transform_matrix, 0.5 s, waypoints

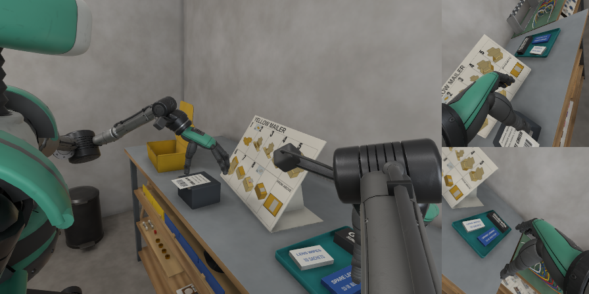R 527 -333 988, 25 6 -97, 94 20 26, 96, tips 15 -12 123, 21 105 124, 4 106 125, -12 107 122, -27 104 103. L 523 139 933, 10 -5 -99, -75 65 -11, 96, tips 15 12 123, 21 -106 124, 4 -106 125, -13 -107 122, -28 -103 103. Base. Camera 164 -464 1224, 54 79 -29, 83 -55 4
right matrix: -0.211 0.944 0.255 0.527 0.977 0.203 0.061 -0.333 0.006 0.262 -0.965 0.988; gripper: 0.096; thumb: 0.015 -0.012 0.123; index: 0.021 0.105 0.124; middle: 0.004 0.106 0.125; ring: -0.012 0.107 0.122; little: -0.027 0.104 0.103
left matrix: -0.655 -0.749 0.103 0.523 -0.755 0.654 -0.050 0.139 -0.030 -0.111 -0.993 0.933; gripper: 0.096; thumb: 0.015 0.012 0.123; index: 0.021 -0.106 0.124; middle: 0.004 -0.106 0.125; ring: -0.013 -0.107 0.122; little: -0.028 -0.103 0.103
base: 0.000 0.000 0.000

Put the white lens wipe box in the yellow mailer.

right matrix: -0.211 0.944 0.255 0.527 0.977 0.202 0.061 -0.333 0.006 0.262 -0.965 0.988; little: -0.028 0.104 0.103
left matrix: -0.445 -0.893 0.065 0.558 -0.896 0.443 -0.031 -0.054 -0.002 -0.072 -0.997 0.911; little: -0.028 -0.105 0.102
